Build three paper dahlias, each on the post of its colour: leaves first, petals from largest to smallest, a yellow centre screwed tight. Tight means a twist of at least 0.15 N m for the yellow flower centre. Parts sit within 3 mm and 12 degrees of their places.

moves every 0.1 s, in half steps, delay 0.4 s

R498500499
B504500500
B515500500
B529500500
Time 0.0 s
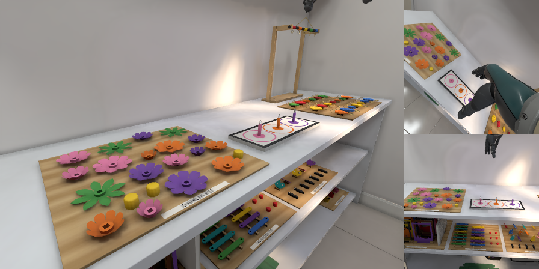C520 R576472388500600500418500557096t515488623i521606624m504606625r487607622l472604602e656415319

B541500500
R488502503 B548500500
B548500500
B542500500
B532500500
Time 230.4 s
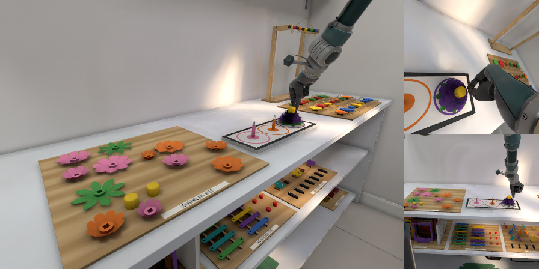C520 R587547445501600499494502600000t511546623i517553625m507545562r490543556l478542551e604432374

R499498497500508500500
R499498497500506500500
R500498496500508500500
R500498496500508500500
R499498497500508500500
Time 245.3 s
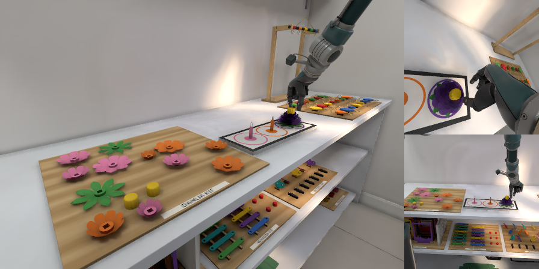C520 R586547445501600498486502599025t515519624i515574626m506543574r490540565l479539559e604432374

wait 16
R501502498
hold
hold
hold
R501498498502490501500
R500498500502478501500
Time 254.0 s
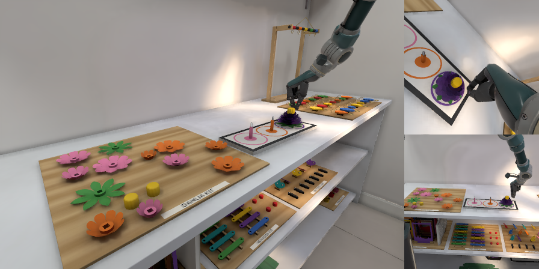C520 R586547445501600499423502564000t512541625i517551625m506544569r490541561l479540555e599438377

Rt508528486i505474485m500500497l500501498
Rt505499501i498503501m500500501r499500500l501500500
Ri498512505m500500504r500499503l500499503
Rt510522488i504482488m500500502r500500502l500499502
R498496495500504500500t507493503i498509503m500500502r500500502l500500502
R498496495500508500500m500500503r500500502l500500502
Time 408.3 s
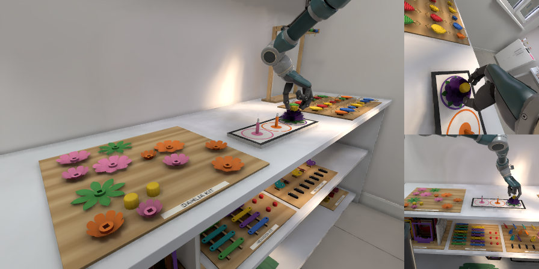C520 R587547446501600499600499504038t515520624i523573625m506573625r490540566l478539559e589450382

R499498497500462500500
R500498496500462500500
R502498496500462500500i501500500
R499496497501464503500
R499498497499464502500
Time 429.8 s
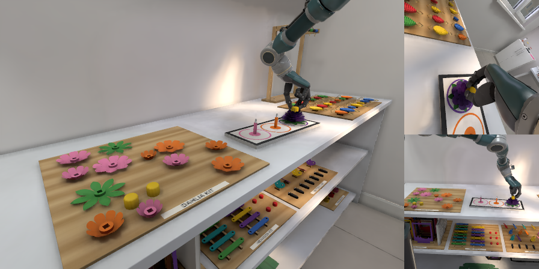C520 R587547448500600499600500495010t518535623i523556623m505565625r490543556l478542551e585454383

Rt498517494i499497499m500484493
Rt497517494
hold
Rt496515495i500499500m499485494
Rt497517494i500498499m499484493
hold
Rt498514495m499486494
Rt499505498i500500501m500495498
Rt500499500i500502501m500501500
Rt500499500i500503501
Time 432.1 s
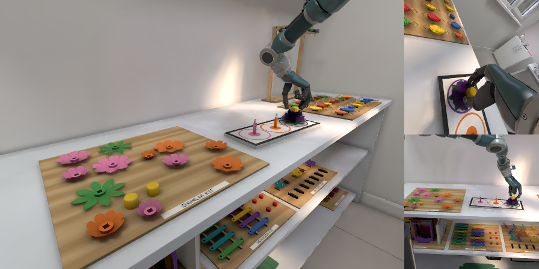C520 R587547448500600499600499492036t515521625i524571625m506572625r490541564l478540558e584454383

R501496498
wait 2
R500498496
hold
R501498494500498500500
R501498494500492500500
R500498491502482501500
R499498487502474501500
R500496485500470500500
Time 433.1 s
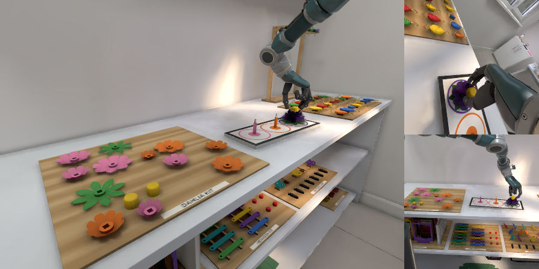C520 R587547448500600499600499492036t515521625i524572625m506572625r490540566l479539559e584454383

R499498487500470500500
R499498488499470502500
R498498490499470502500
R499498493500470500500
R500498496502472501500
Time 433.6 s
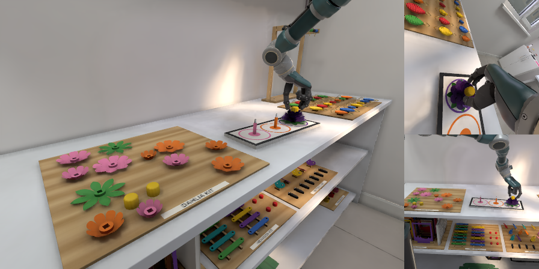C520 R587547446500600500600500509036t515521625i524572625m506572625r490540566l479539559e589450382

R502498496502478501500
R502498496500486500500
R499498497500492500500
hold
R501498498
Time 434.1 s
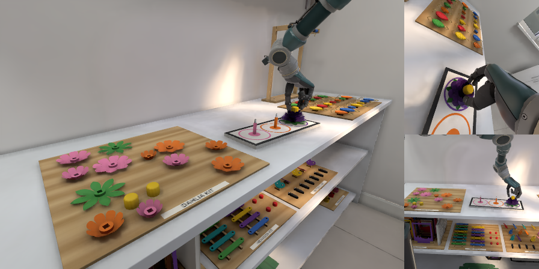C520 R586547445500600500593500536036t515521625i524572625m506572625r490540566l479539559e594444380

hold
Rt500504500i500498500m500498500
Rt500506500i500495500m500495500
Rt500506500i500495500m500495500
Rt500506500i500495500m500495500
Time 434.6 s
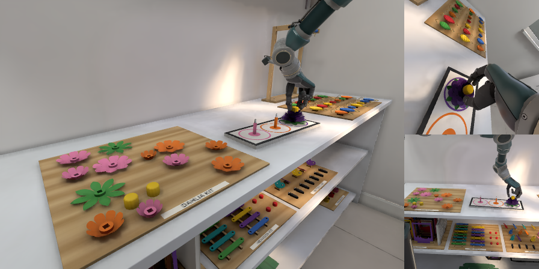C520 R586547445500600500590500543036t515521625i524572625m506572625r490540566l479539559e595443380

Rt500505500i500495500m500495500
Rt500505500i500495500m500495500
Rt500500499i500495500m500495500
Rt500507498i500497499m500497499
Rt502520493i499492497m499492496r500500498l500500498
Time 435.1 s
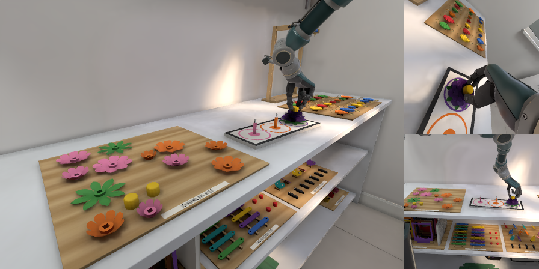C520 R586547445500600500590500543025t515527625i524567625m506567625r490540566l479539559e595443380

Rt503531488i498487495m499488494r500500497
Rt504533486i497485495m499486493l501500497
Rr500500497
Rt504531487m500485493r500500497l501501498
Ri498485494l500500498
Rr500500497l500500498
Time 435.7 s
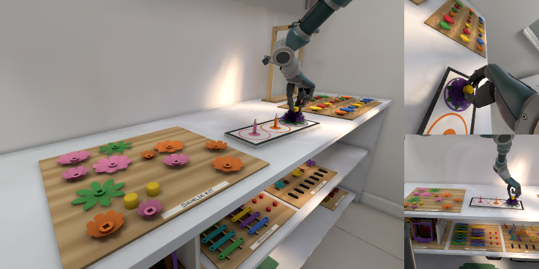C520 R586547445500600500590500543018t515531624i524563625m506564625r490540564l479539558e595443380

hold
Rr500501497l500501498
R501496498
R501494498
Rr500501498l500501499
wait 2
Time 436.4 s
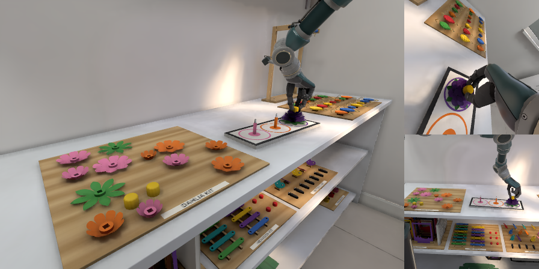C520 R586547445500600500590500543017t515531624i524563625m506563625r490541558l479540553e595443380

R502496496500504500500t505532487r499501499l500501499
R502496496500506500500
R499496497500512500500
R499496497502516501500
R499496497502520501500
R502496496500520500500
R500496496500520500500
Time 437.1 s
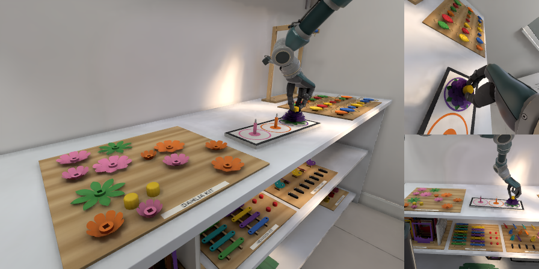C520 R587547445500600500591500541017t514531624i524563625m507564625r490542556l478542551e595443380

R500496496500518500500t508531487r500501500
R499496497500514500500
R501496498500510500500
Rt510531487
hold
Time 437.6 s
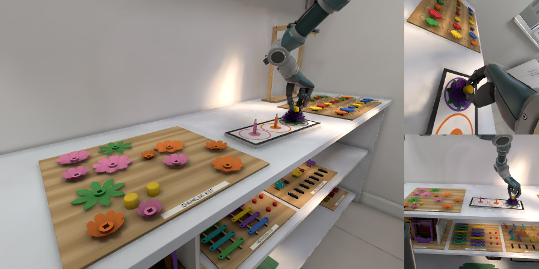C520 R587547445500600500597500525017t512532624i524562625m507564625r490542556l478542551e593446381

hold
Rt511531487
hold
hold
R502494496
hold
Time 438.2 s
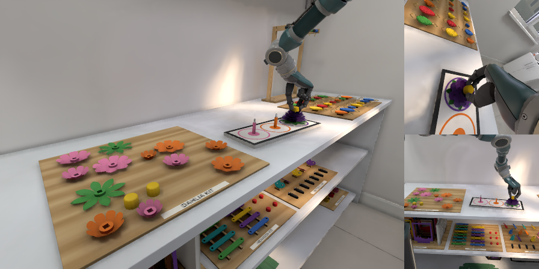C520 R586547445500600500598500518017t512532624i524562625m507564625r490543556l478542551e592447381

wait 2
R499498497
R499500497
R500500496
R500502496
R500504496
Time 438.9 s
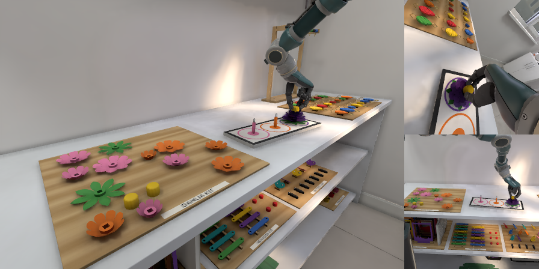C520 R587547445500600500598500518017t516532624i524562625m507564625r490543556l478542551e592447381

R499506497
hold
hold
hold
hold
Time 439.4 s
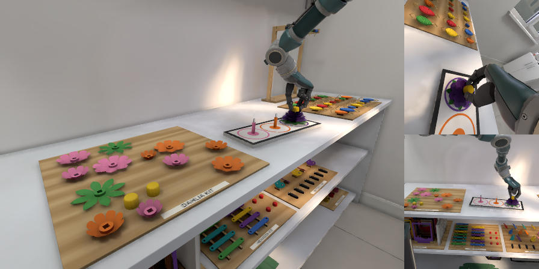C520 R587547445500600500598500518017t516532624i524562625m507564625r490543556l478542551e591448381

hold
R500504496500502500500
R500504496500506500500
R500504496500510500500
R500504496500512500500
R500506496500512500500
R500504496500512500500m499483492
R500504496500512500500
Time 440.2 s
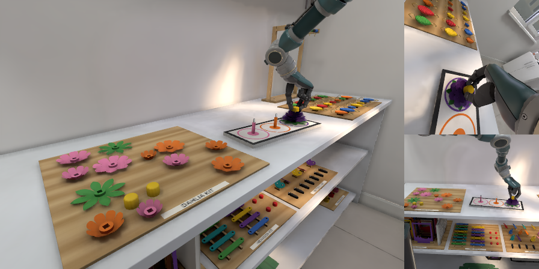C520 R587547445500600500599500516017t516532624i524562625m506564625r490543556l478542551e591448381

R500504496500510500500
R500504496500508500500
R500504496500506500500
R501504494498506499500
hold
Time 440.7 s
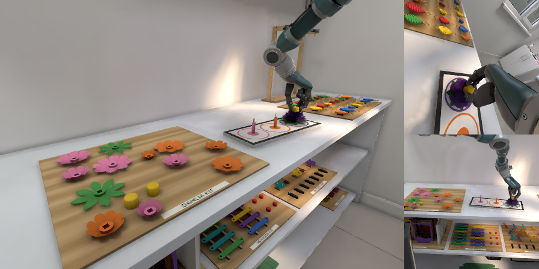C520 R587547446500600500600500506016t515532624i524561624m506564625r490543556l478542551e589450382

R500504496500504500500
R500504496500506500500
R500504496500506500500
hold
R499504493500504500500
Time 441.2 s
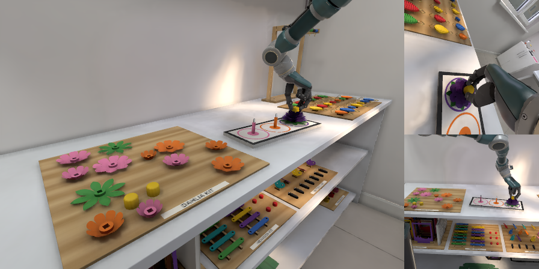C520 R587547446500600500600500501016t514532624i524561624m506565625r490543556l478542551e588451382

R499504493500506500500
R500506496500506500500t510531487
R500504496500506500500
hold
R498504495500504500500
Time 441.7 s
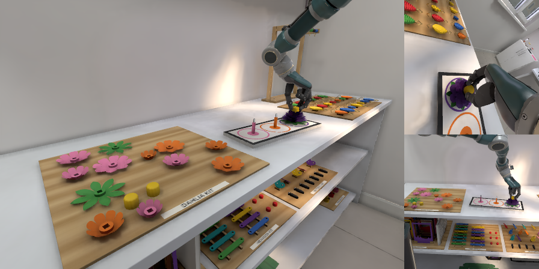C520 R587547446500600500600500498016t514532624i524561624m506565625r490543556l478542551e588452382

R498504495500506500500
hold
R498506495500504500500
R498504495500504500500
R498504495500504500500
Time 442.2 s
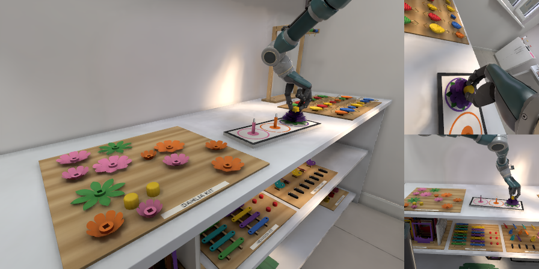C520 R587547446500600500600500494016t515532624i524561624m506565625r490543556l478542551e587452382

hold
hold
R500504496499504502500
hold
hold
